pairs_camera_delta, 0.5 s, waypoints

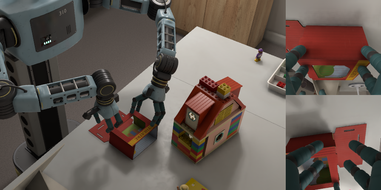R -127 102 1352, -1 64 77, -67 -58 47, 38, tips 19 -23 131, 19 32 131, -19 25 131, -19 -25 131. L 8 82 1432, -36 89 29, 76 46 -47, 84, tips 18 50 131, 19 -50 131, -19 -50 130, -19 50 131. Base. Camera 1111, 3 -74 -67

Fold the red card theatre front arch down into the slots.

R: position x=+24 y=+6 z=+7 rotation rx=-1.4 ry=-10.1 rz=+1.3 grip=-18 thumb thumb_x=+0 thumb_y=+10 thumb_z=+0 index index_x=+0 index_y=-10 index_z=+0 middle middle_x=+0 middle_y=-9 middle_z=+0 ring ring_x=+0 ring_y=+9 ring_z=+0 | L: position x=+0 y=+4 z=+5 rotation rx=+0.4 ry=+0.4 rz=-0.2 grip=+1 thumb thumb_x=+0 thumb_y=+0 thumb_z=+0 index index_x=+0 index_y=+0 index_z=+0 middle middle_x=+0 middle_y=-2 middle_z=+1 ring ring_x=+0 ring_y=+4 ring_z=+0 | base forward=+0 left=+0 turn_left=+0.0
